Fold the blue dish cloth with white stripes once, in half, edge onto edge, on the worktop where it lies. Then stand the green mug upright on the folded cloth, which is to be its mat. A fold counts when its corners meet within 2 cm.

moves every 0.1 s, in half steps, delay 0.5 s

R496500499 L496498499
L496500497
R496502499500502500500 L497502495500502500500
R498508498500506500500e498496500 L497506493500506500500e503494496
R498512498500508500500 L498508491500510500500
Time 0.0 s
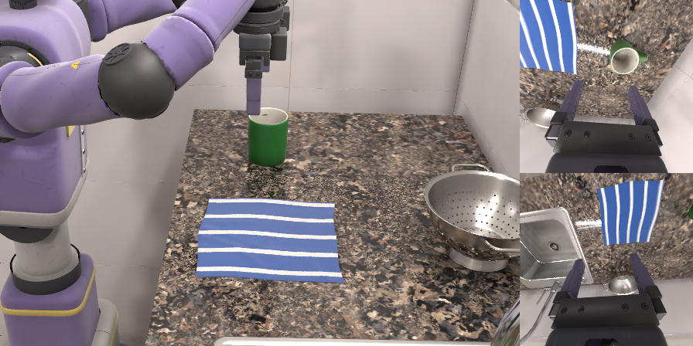C530 R502596462500600500500500600068e469573424 L506612538500600500500500600068e465588569

R498514500500512498500 L498510489500512500500
R500520500500514500494e498500498 L498514487500514500494e506498493
R502524498500518500500 L499518484500516498500
R500526498500520500500e496498497 L500520482500520498500e506494493
R500532498500522500500 L498524479500522500500
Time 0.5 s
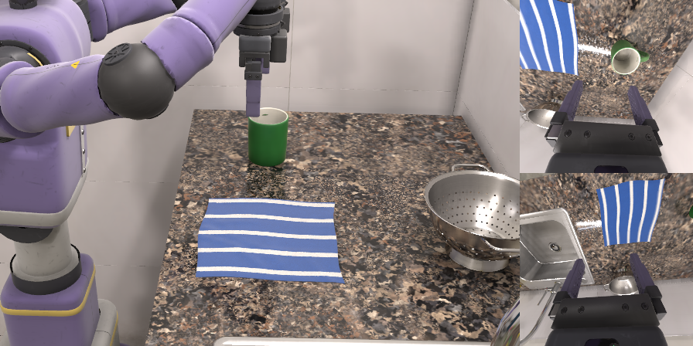C530 R502598462500600500503500600068e468573423 L507613537500600500503500600068e465587569

R500534498500524498500 L498526479500524500500
R502536500502526498500 L501528478500526500500
R504540499502528500500 L501530476500528500500
R502542498500530500500 L501530476498530500500
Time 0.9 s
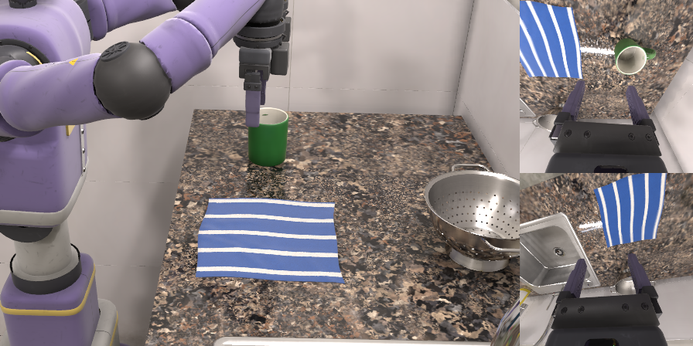C530 R503601462500600500513500599062e468573422 L507616535500600500513500599062e466587569

R502544498500530500495 L499532473498530500495
R502544498500530500500 L499534473500532500500
R503546496500532500500 L499536473500532500500
R503546496500534498505 L500536471500532500500
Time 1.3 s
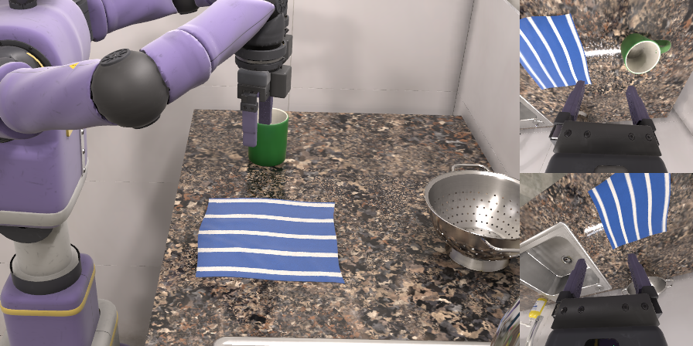C530 R504609462500600500531500595062e467575420 L508622530500600501531500595062e467588567

R504546499500534498500e505514503 L501536474500534498500
R504548501500532500500 L501536474498534498500
R504548501500532500494 L501536474500534500494
R502548500500534498500 L501536476500532500500
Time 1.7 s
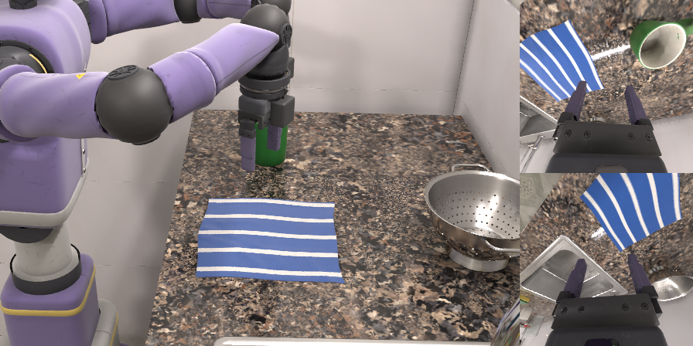C530 R506619462500600500552500585062e468579420 L508630525500600500552500585057e469592564

R502546500500534498500 L501534476500532500500
R502544500500532500500 L499534477500532500500
R502544500500532500500 L500534480498532498500
R502544500500530498500 L500532482498530500500e508510479
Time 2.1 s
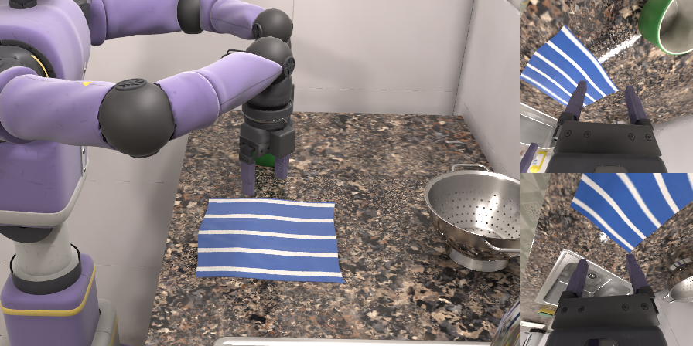C530 R507632461500600500574501567057e469584420 L509639518500600500574500567057e472597559

R502542500500528498500 L498530481500530500500
R500538498500528500500 L500528482500528498500
R500534500500526500495 L499528484500526498495
R500534500500524498500 L498526487500524500500
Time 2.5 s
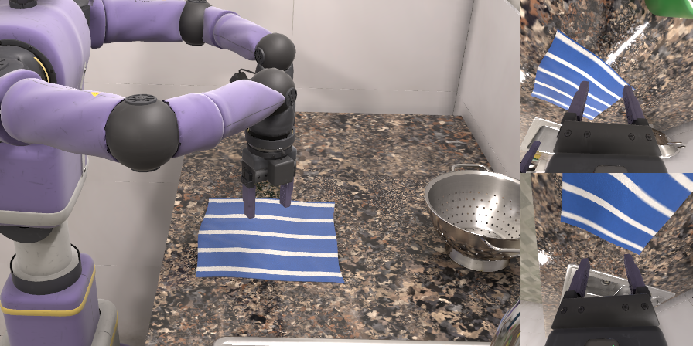C530 R508641461500600500587500549051e470588420 L510646513499600501587500549051e473599556

R500532500500522498500 L498524491500522500500
R500526502500520500500 L497520495500520500500
R498524502500518500500 L496518497500518500500
R498520500500514498500 L496516497498514500500
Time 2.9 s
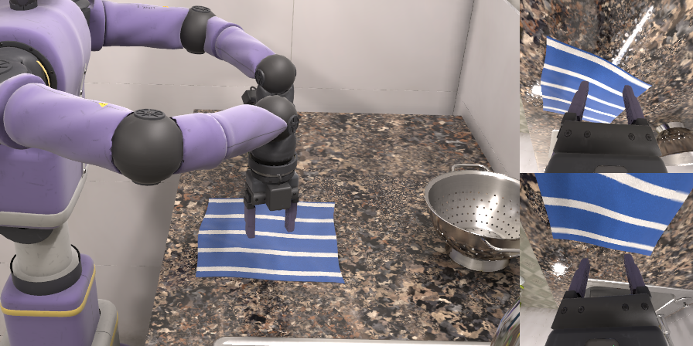C530 R509651461500600500596500528051e471593421 L511653509500600500596500528051e474602552

R496516499500512500500 L496512499498512498500
R498510502500510500500 L498508502500510498500
R498506502 L498504502500506500500
R498502500500502500500
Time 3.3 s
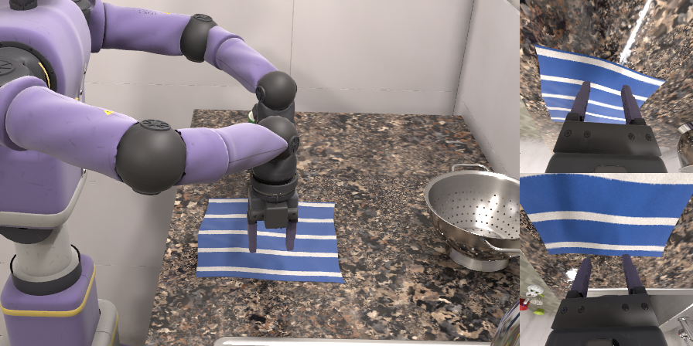C530 R510658461500600500599500511046e471596422 L511659507500600501599500511046e475605549

hold
hold
hold
hold
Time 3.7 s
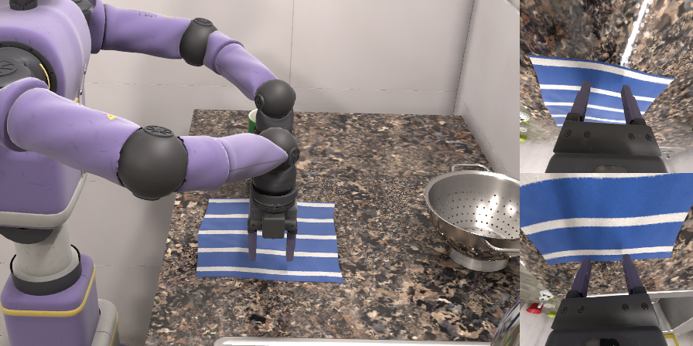C530 R510662461500600500600500501046e472598423 L511662506500600500600500501046e475606549

R496498501
R494498501 L494498501
R494498501
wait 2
R498504502 L498506502
R498512502 L498512502
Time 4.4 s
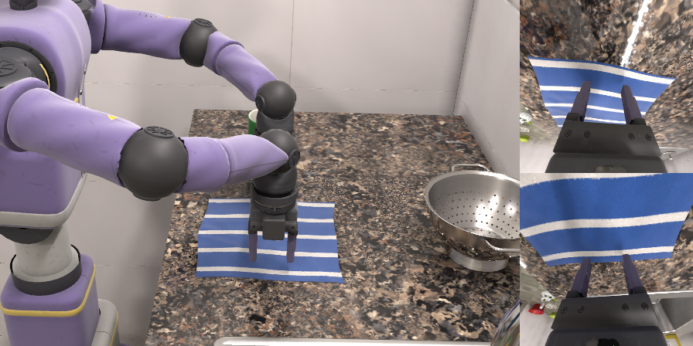C530 R510662461500600500600500500046e472599423 L511662506500600500600500500046e475606549

R496514499500500498500 L498514502
R496512499 L498514502
R496506501
R498502502
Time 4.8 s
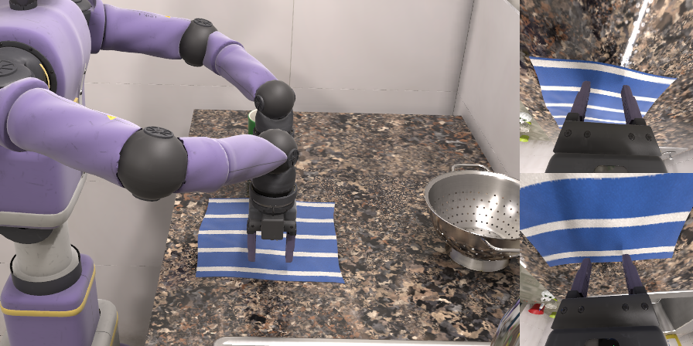C530 R510662461500600500600500500046e472599423 L511663506500600500600500500046e475607549

hold
hold
L498500502
R496500501
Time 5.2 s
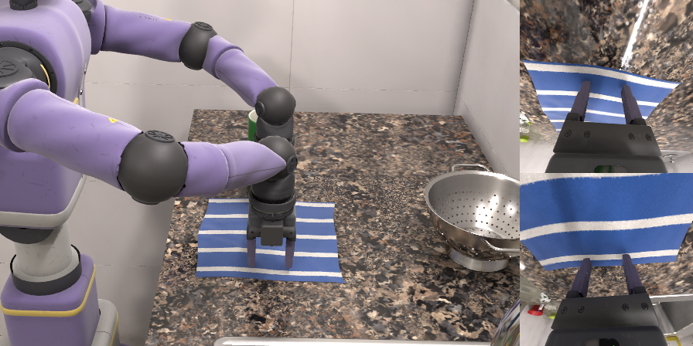C530 R510665461500600500600500500046e471600423 L511666506500600500600500500046e474608548

R496502501 L496502501
R496504499 L496504501
R496504499 L496504501
R498504500 L498504502
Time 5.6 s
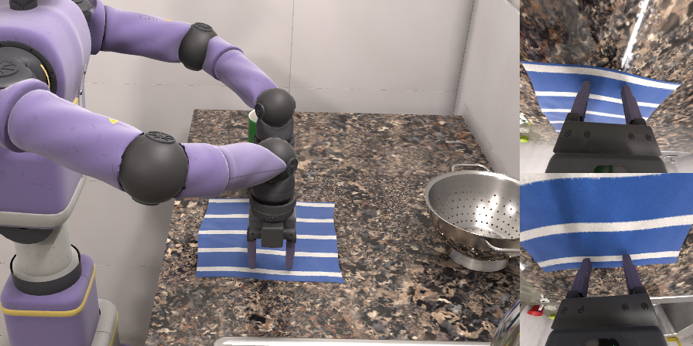C530 R510666461500600500600500500046e472600423 L511666507500600500600500500046e474608548

R498502502 L498504502
R496502501
R496504501 L496504501
R498504500
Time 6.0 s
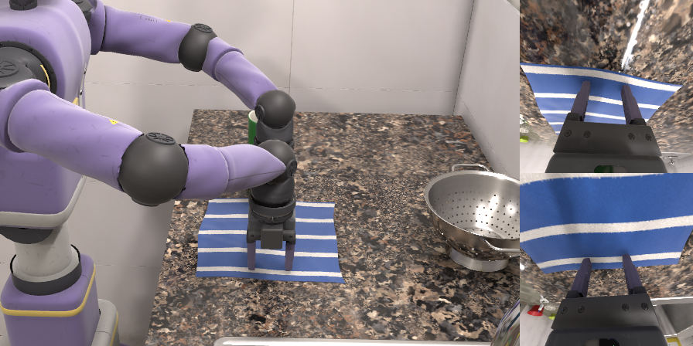C530 R510667461500600500600500500046e472601423 L511667507500600500600500500046e474608548

R498504500
hold
hold
hold
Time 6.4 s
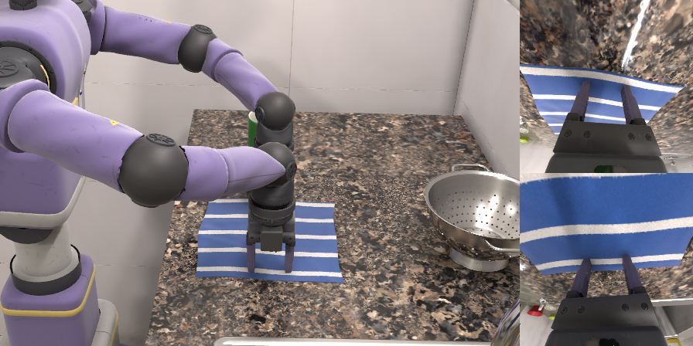C530 R510668461500600500600500500046e472601424 L511668507500600500600500500046e474609548

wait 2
R498504500500500500494 L498502500500500500495
hold
L496504499500500500495
R498502500
hold
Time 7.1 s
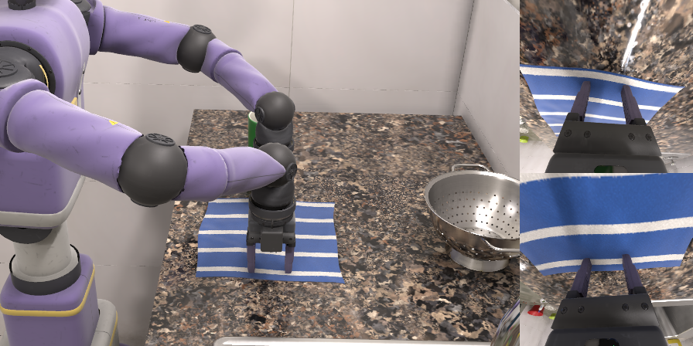C530 R510668461500600500600500500046e472602424 L511668507500600500600500500046e474609548

L496502501
R496504501500500500497 L496502501500500500496
hold
R496502501
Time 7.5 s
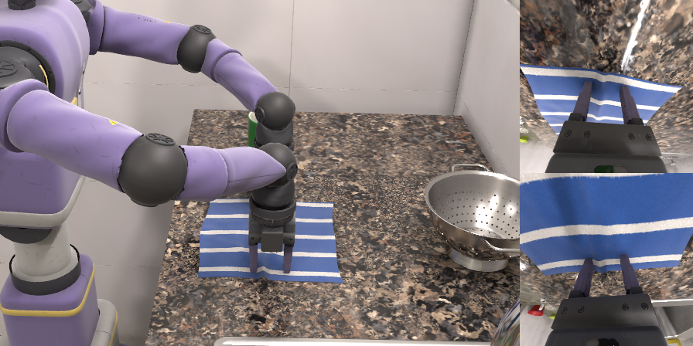C530 R510668461500600500600500500040e472602424 L511668507500600500600500500041e474609548

L498504502
R496502499500500500496 L498504502500500500496
R496504499
L496502501
hold
R498502502500500500496 L496504501500500500496
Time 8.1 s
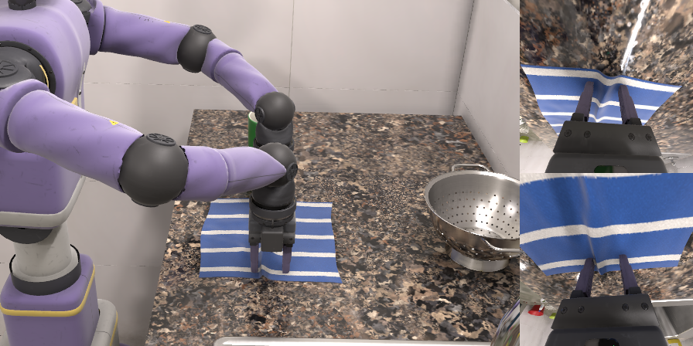C530 R510668461500600500600500500037e472602424 L511668507500600500600500500037e474609548

hold
hold
R496504499
R496504499500500498496 L498504502500500500496
hold
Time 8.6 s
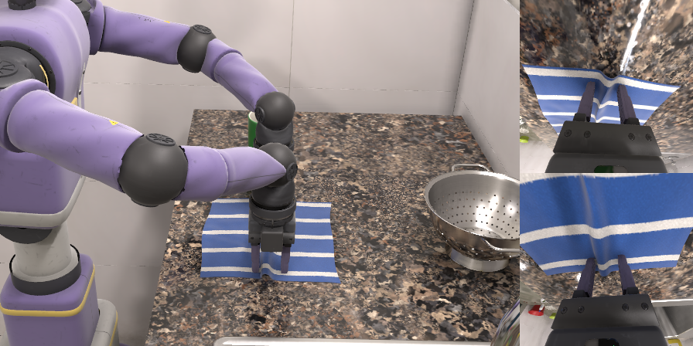C530 R510668461500600500600500500033e472602424 L511668507500600500600500500033e474609548

hold
R498502502
R498504502500500500497 L496502499500500500496
R498504502500500500497
L498504502
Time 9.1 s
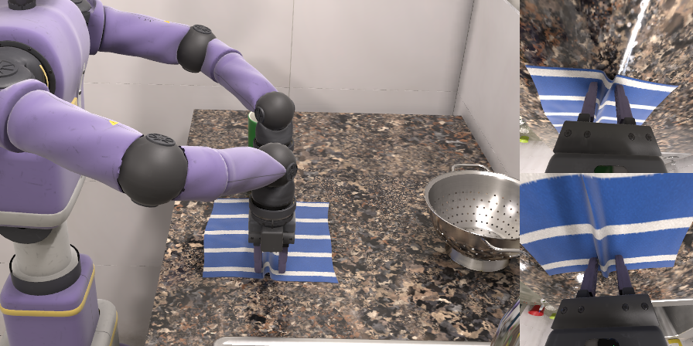C530 R510668461500600500600500499026e472602424 L511668507500600500600500500026e474609548

R496502499
R496502499500500500495 L496504501500500500496
hold
R498504502 L496502501
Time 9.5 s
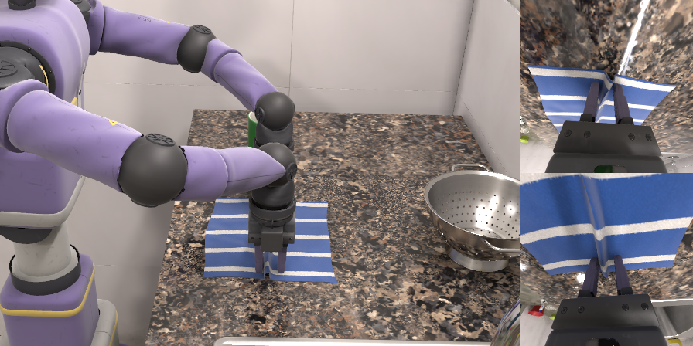C530 R510668461500600500600500499023e472602424 L511668507500600500600500500022e474609548

hold
R498504502500498500497 L498504502500500500497
R498502502 L498504502500500500497
hold
hold
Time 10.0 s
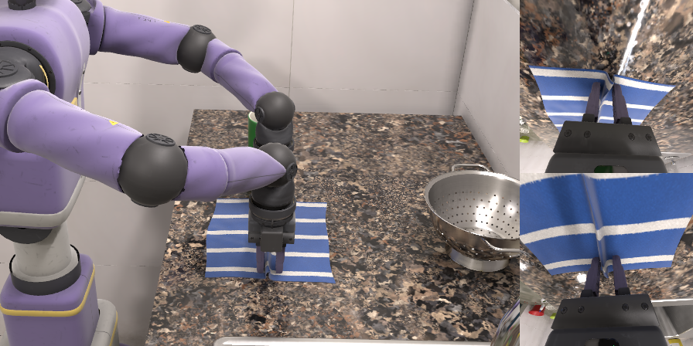C530 R510668461500600500600500499018e472602424 L511668507500600500600500499018e474609548

R496504499500500498495 L496502501500500500495
hold
R496504499500500500500 L498504502
hold
R498502500500500500497 L496504501500498500497
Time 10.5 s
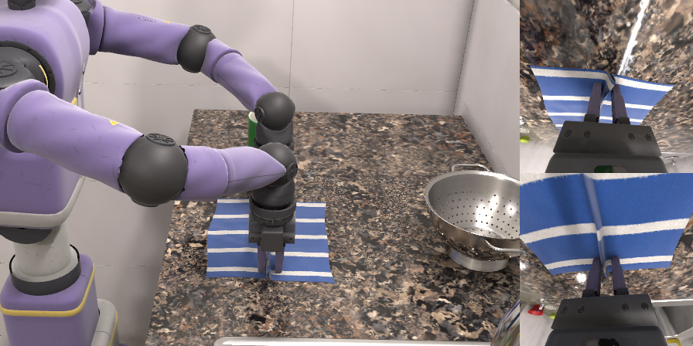C530 R510668461500600500600500500015e472602424 L511668507500600500600500499015e474609548

hold
R498504502500500500505 L498504502500500500505
hold
R496504501500500500497 L496502501500500500497
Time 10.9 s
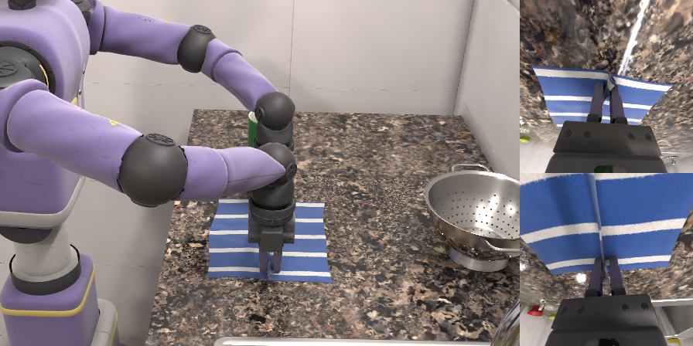C530 R510668461500600500600500500010e472602424 L511668507500600500600500499010e474609548

R496504499500500500497 L496504501500500500497
hold
R496502501 L496504501500500500505
L496502501500500500495
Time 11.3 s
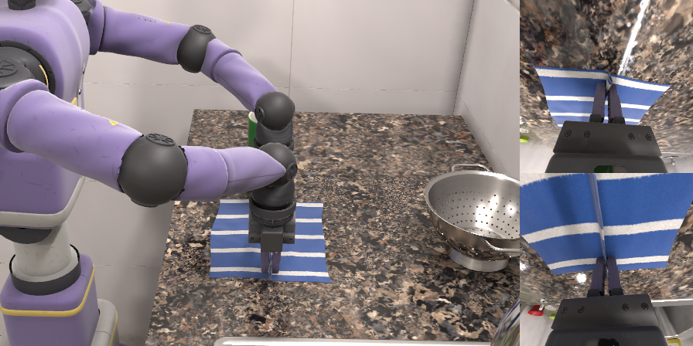C530 R510668461500600500600500500008e472602424 L511668507500600500600500500008e474609548

hold
R498504500 L498504502
hold
hold
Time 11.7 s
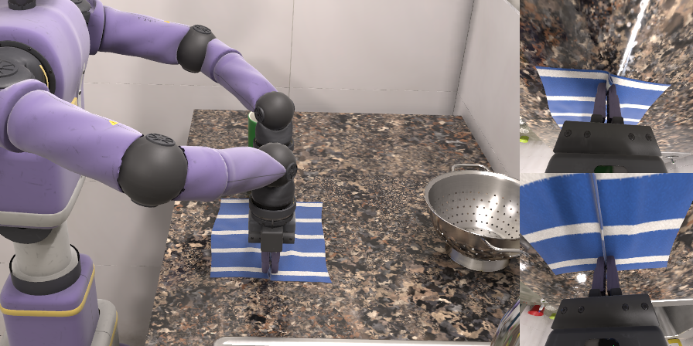C530 R510668461500600500600500500003e472602424 L511668507500600500600500500005e474609548

hold
hold
hold
hold
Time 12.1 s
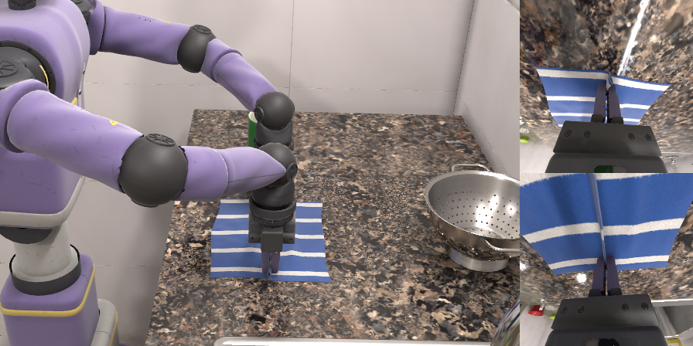C530 R510668461500600500600500500003e472602424 L511668507501600500600499499002e474609548

hold
R496502501
hold
R498504500
L496502501
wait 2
L498504502
R496502501
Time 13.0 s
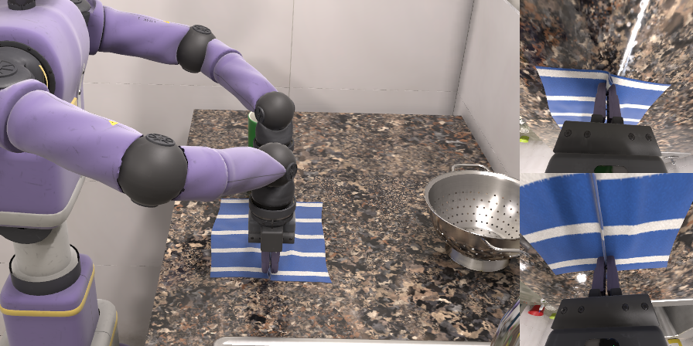C530 R510668461500600500600500500003e472602424 L511668507500600500600500499002e474609548

hold
R498504500
hold
hold
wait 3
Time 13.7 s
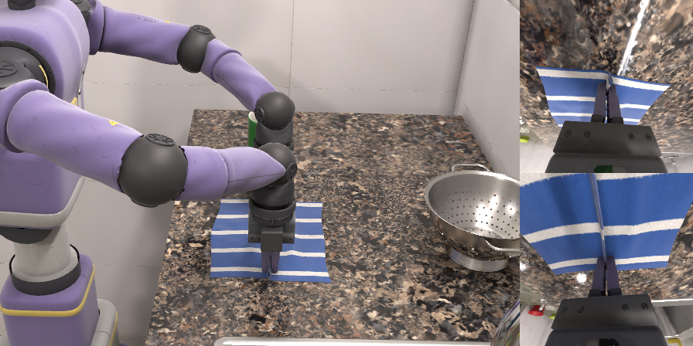C530 R510668461500600500600500500003e472602424 L511668507500600500600500499002e474609548

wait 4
R498502500
hold
hold
R496504501 L496502501
hold
L498504502
hold
R498502500
hold
R496504501
